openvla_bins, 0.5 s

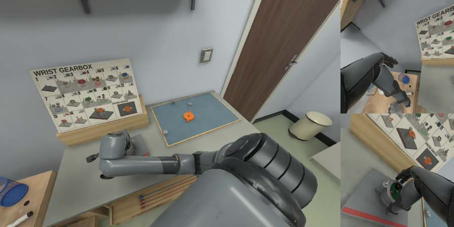R -231 164 589, 4 67 74, -36 -69 63, 83, tips 17 -3 124, 28 96 125, 6 97 125, -13 42 62. L -438 36 205, 0 71 71, 88 33 -34, 96, tips 17 13 122, 29 -106 123, 6 -107 125, -18 -107 121. Base. Head -38 45. Camera 602, 0 -71 -71

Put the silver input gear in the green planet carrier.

131 100 104 128 128 128 220 128 128 128 128 128 128 128 128 128 128 127 130 128 128 128 128 128 128 255 128 128 128 128 128 128 128 128 128 128 128 128 128 128 128 128 128
